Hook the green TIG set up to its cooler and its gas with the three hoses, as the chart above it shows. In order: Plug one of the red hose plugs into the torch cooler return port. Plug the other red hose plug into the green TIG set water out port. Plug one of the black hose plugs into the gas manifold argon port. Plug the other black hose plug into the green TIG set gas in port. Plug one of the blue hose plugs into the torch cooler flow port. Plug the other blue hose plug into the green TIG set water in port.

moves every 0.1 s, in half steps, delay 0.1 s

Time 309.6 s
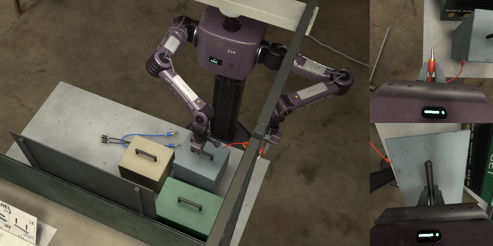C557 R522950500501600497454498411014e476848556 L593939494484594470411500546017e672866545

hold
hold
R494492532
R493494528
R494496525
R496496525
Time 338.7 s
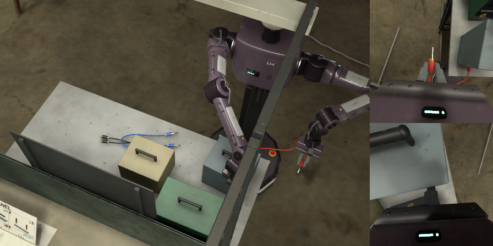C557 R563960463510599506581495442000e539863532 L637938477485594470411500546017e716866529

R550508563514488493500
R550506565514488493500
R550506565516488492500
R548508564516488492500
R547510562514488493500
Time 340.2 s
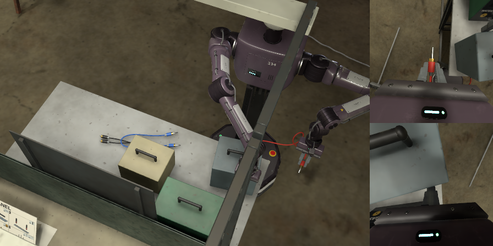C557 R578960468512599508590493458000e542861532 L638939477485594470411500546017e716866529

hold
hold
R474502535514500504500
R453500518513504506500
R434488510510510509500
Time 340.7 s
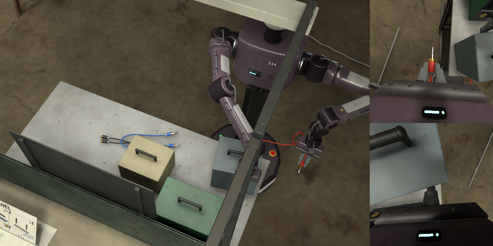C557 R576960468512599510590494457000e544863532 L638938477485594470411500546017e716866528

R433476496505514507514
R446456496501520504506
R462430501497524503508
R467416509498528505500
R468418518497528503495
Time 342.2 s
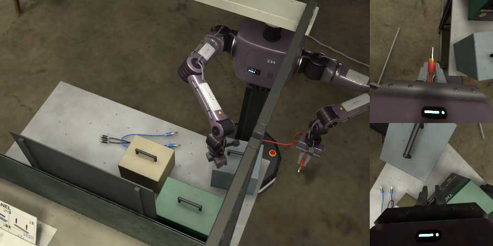C557 R538932476509600502529499404019e507845546 L637938478485594470411500546017e715866528

R448490527502534499500
R449490531502534499505
R451492530500534500500
R453494529501536502503
R453498529501536502500
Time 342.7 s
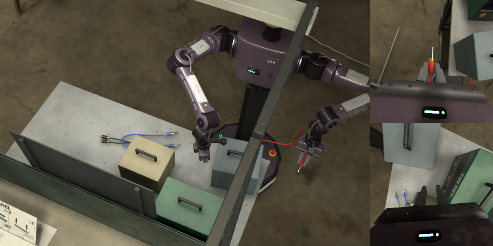C557 R524930483509600499496500400027e496844555 L637938478485594470411500546017e715867528

R455498529500534500503e474496528
R453498529500534500500
R453496529500534500500
R453498529500534500500
R452498527500534500500
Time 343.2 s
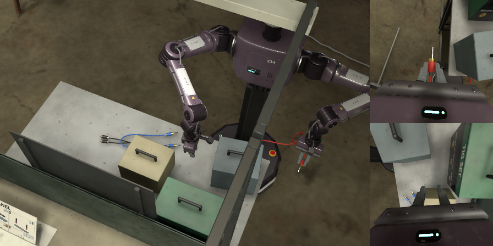C557 R512930490508600496463500407030e487845565 L637938478485594470411500546017e715866528

R452498527497534499500
R452500527497534499500
R453502529497536499500
R453502529499536498500e482506534
R453504529499534498500
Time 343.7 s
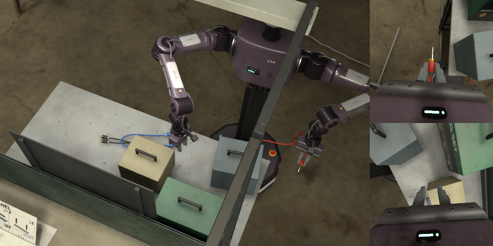C557 R498930497507599492434499425030e480847576 L637938478485594470411500546017e715867528

R455506529497534499500
R458506532497534499500
R459506534497534499500
R457504534497534499500
R457506534499534498504
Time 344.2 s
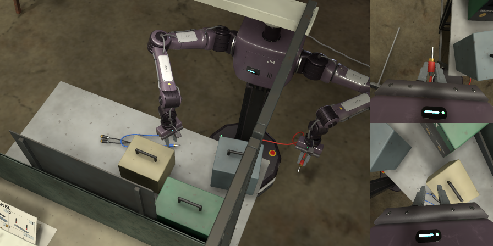C557 R486932505505599488413499450030e475851587 L637938478485594470411500546017e715867528

R459506535499536498500
R459508535497536499500e490508537
R460508537497534499500
R459508540497534499504
R459512540497534499497
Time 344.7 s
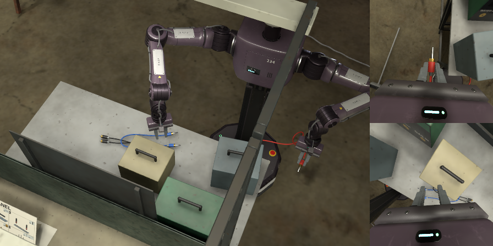C557 R474934514503599485402500481034e472855599 L637938478485594470411500546017e715866528

R458514538497534499500
R458514536499534498500
R459510534499534498500
R467508526497528499500
R479506520498518501500
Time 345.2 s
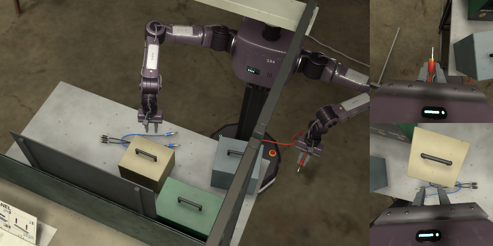C557 R463938523499599483401502514031e471859609 L637938478485594470411500546017e715866528

R491502512500508500500
hold
hold
hold
hold
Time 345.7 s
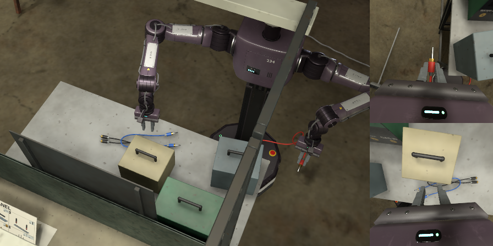C557 R461938525498598483402502519031e471859610 L637938478485594470411500546017e715866528

hold
R503498501
R504500499
R503500497
R502498499
hold
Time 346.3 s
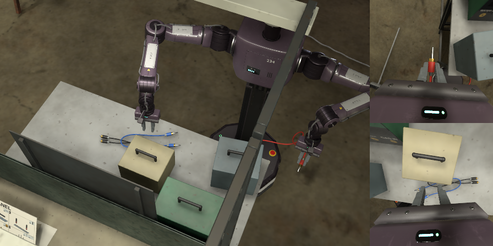C557 R461938524498598483402502519031e471859609 L637938478485594470411500546017e715866528

hold
L486492507
L469486513
L455480518498502501500
L446476521498504501500
L443476524498504501500
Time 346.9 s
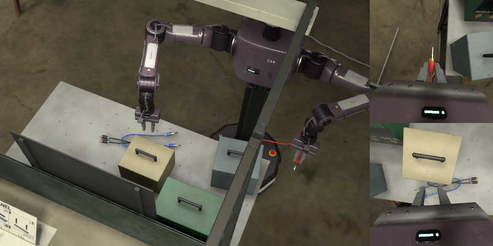C557 R461938524498598483402502519031e471859609 L629935480484594469411500547017e710864520

L442476527
L441476525499502503500e448474448
L440476523499504503500e446462453
L453480518e451460464
L469486513
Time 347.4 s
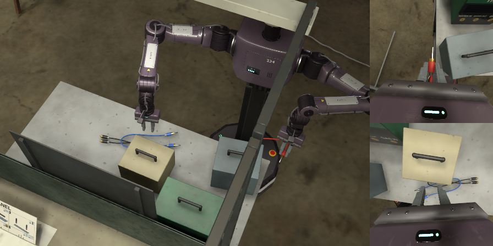C557 R461938524498598483402502519031e471859609 L613929486482593468413500549017e697856507

L486492507e481482490
Re500494494
hold
hold
L503500501498500501500
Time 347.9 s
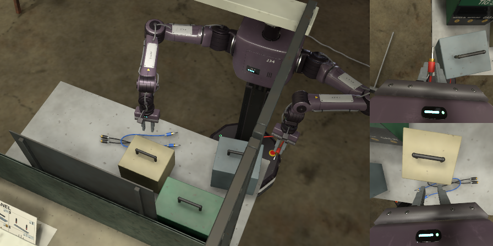C557 R461938524498598483402502519031e471859609 L609927487482593468413500549017e695853506

hold
hold
B500497500
B500490500
L501498504 B501481501
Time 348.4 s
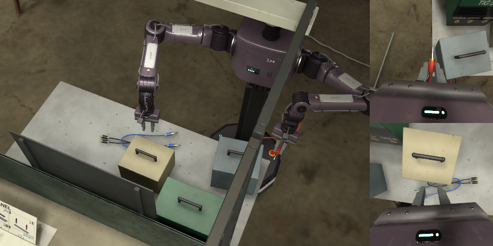C557 R460938524498598483402502519031e469859610 L609927487482593468413500549017e693854507

B501471501
B501462500
B501455500
B501450501
B501446501
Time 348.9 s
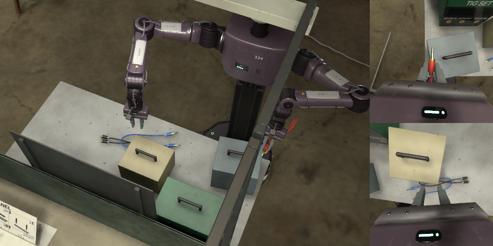C557 R442938531498598483402502519031e449859617 L591927494482593468413500549017e673853514

B501444501
B501443501
B501444501
B501447501
B501451501
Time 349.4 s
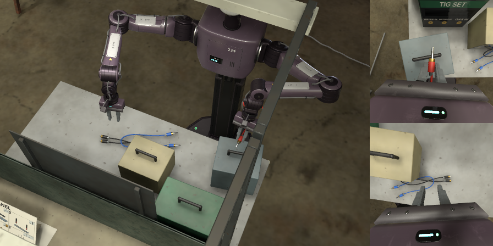C557 R413938541499598483402502519031e420859627 L562927505482593467413500549017e645854525

B501457501
B501464500
B501473500
B500482500
B500491501
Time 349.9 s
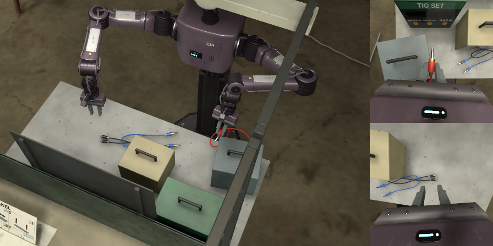C557 R394939548499598483402502518031e403858633 L543927512482593467413501549017e629854532

hold
hold
hold
hold
hold
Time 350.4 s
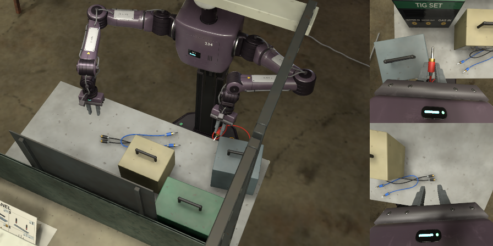C557 R394938547498598483402502518031e403859633 L543927512482593467412500548017e628854532

hold
hold
hold
hold
L484504501499498498500e466482480
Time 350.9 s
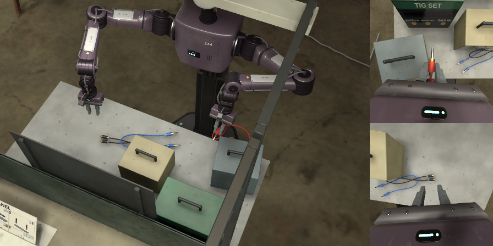C557 R393938548499598483402502518031e403859633 L542927512482593467413500548017e627854532

L459508503498498494500e428462461
L439512502495496491500e390442455
L432518498494494487500e371444462
L439522489494494487500e384492463
L454528484494494487500e413556462
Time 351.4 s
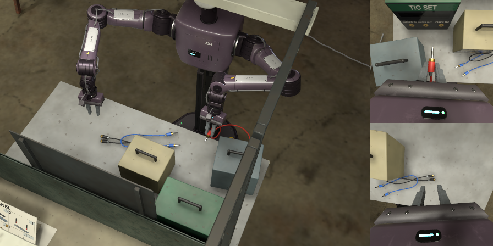C557 R393939548499598483402502518031e403859633 L529931511491593463411509545017e600844521

L473534477494496489500
L490540470494498489500e444512490
L493544460492498490500e442484497
L494548458494498487500e439486500
L494552458494500487500
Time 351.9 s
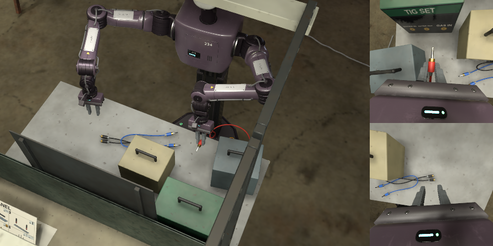C557 R394938548498598483402502518031e403858633 L522942503503591458411522541017e583848518

L497556459494500489500e453524497
L500562458494498489500
L502564455494498489500
L502564457494500487500e457554498
L500562462494500487500
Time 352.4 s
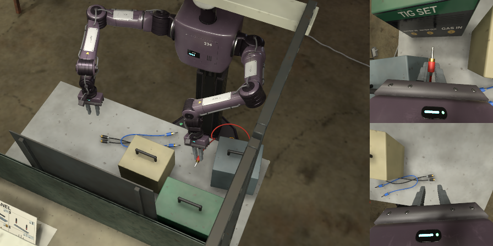C557 R393938548499598483402502518031e403858633 L521959490514588454414534538017e571858517

L501562466494498487500
L504560467494500489500
L508560468494500489500e469558508
L511562469494500489500e472568512
L512564473494500487500e474576517
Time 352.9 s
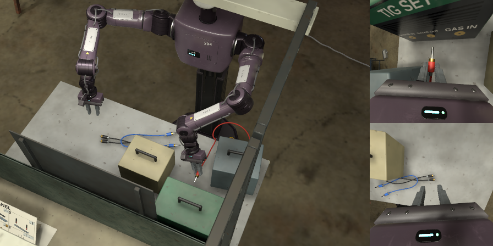C557 R393939548499598483402502518031e403859633 L522977480525583450419546536017e561874519

L512560473494500487500e475576521
L511550482495500491500e482562521
L508532487496502495500
L504512494
L504502501499500498500
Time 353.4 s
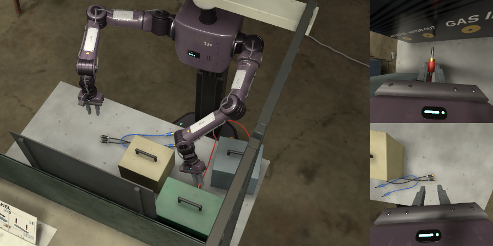C557 R393938548499598483402502518031e403859633 L524990474532578446423555534017e557887523

hold
hold
hold
hold
L504500501
hold
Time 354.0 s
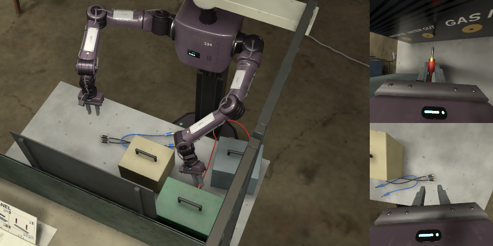C557 R393938548499598483402502518031e403859633 L524990474532578446424555534017e557887523

hold
hold
L511498488
L517496475
L514496472499500503500
L509498476e508510499
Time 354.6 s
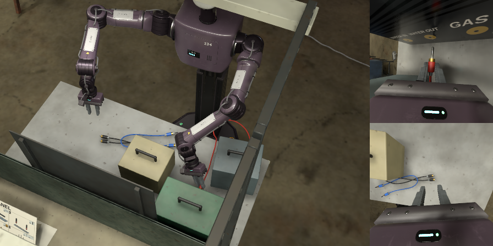C557 R393938548499598483402502518031e403859633 L526990470532578446423555534017e558887522

L503498478
L498500482
L498498488
hold
hold
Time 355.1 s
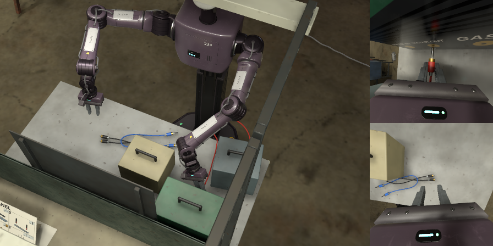C557 R393938548499598483402502518031e403859633 L525991465532578446423555533017e558888523

hold
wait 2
L503500501
L500502500
L500502500
L499500498
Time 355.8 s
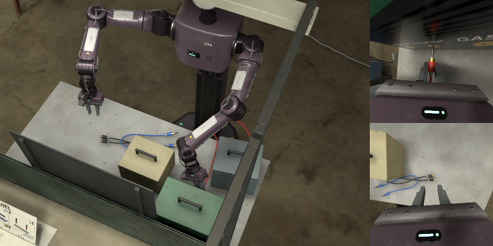C557 R393938548499598483402502518031e403859633 L525991465532578446423555533017e558889523

L501500496
L500498494
L497498492
L497500492
L498500494
